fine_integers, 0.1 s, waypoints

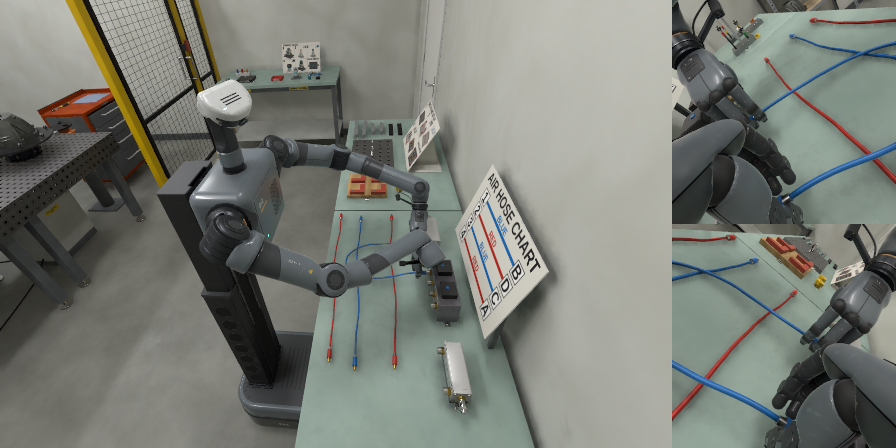R 601 83 56, 0 0 -100, -3 100 0, 19, tips 17 30 123, 25 65 124, 6 65 124, -13 40 64. L 599 250 57, 0 0 -100, 3 100 0, 19, tips 17 -30 123, 25 -66 125, 6 -65 124, -13 -41 65. Base. Camera 458 -773 1012, -13 76 -64, 99 11 -8
60078,8344,5596,-534,31395,-12,1880,1702,2988,12326,2515,6496,12445,560,6539,12438,-1318,4048,6399,59889,24976,5709,-426,-31396,14,1920,1692,-2975,12322,2522,-6577,12472,560,-6515,12393,-1326,-4147,6483,0,0,0

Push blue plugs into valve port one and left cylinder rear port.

60222,8375,5488,-599,31440,33,2604,1702,2588,12326,2515,6696,12445,560,6746,12448,-1331,4016,6673,59926,24997,5743,-357,-31333,66,2578,1693,-2575,12422,2525,-6760,12493,560,-6798,12434,-1323,-3985,6647,-9,0,6
